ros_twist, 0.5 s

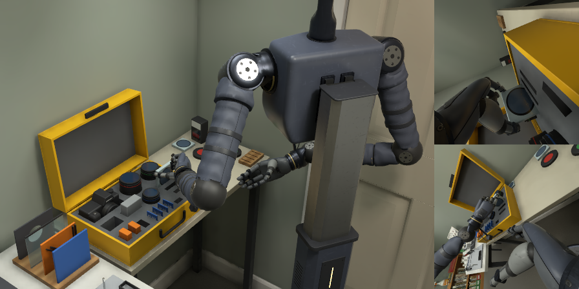R 174 112 161, -51 86 -9, 78 42 -46, 96, tips 15 -12 123, 21 106 124, 4 106 125, -13 107 122, -28 104 102. L 366 354 132, 79 52 -33, -55 84 1, 52, tips 15 -2 125, 15 -93 127, 6 -45 62, -10 -43 56, -22 -42 51. Base. Camera -1264 837 1290, 79 -32 -53, -36 -93 3

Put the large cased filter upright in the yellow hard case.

right_twist: {linear: {x: 0.000, y: 0.000, z: 0.000}, angular: {x: 0.00, y: 0.00, z: 0.00}}
right_gripper: {position: 0.096}
right_thumb: {thumb_x: 0.000, thumb_y: 0.000, thumb_z: 0.000}
right_index: {index_x: 0.000, index_y: 0.000, index_z: 0.000}
right_middle: {middle_x: 0.000, middle_y: 0.000, middle_z: 0.000}
right_ring: {ring_x: 0.000, ring_y: 0.000, ring_z: 0.000}
right_little: {little_x: 0.000, little_y: 0.000, little_z: 0.000}
left_twist: {linear: {x: 0.000, y: 0.001, z: -0.025}, angular: {x: 0.00, y: 0.00, z: 0.00}}
left_gripper: {position: 0.036}
left_thumb: {thumb_x: 0.000, thumb_y: 0.000, thumb_z: 0.000}
left_index: {index_x: 0.000, index_y: 0.000, index_z: 0.000}
left_middle: {middle_x: 0.000, middle_y: 0.000, middle_z: 0.000}
left_ring: {ring_x: 0.000, ring_y: 0.000, ring_z: 0.000}
left_little: {little_x: 0.000, little_y: 0.000, little_z: 0.000}
cmd_vel: {linear: {x: 0.000, y: 0.000}, angular: {z: 0.000}}
